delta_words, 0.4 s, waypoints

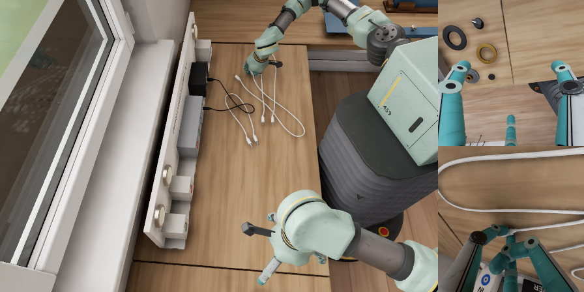R 107 965 956, -16 93 34, -63 17 -76, 15, tips 0 -14 147, -18 -10 95, -10 6 150. L 120 699 136, 0 100 0, -29 0 96, 142, tips 0 82 147, 71 -41 147, -71 -41 147. Base. Camera 1690, -4 86 51, 100 4 0

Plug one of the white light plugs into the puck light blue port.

R right 2 down 4 away 1 tipnear 3 tipleft 5 close 14t500503499i500500500m505497498 L right 0 B500500500
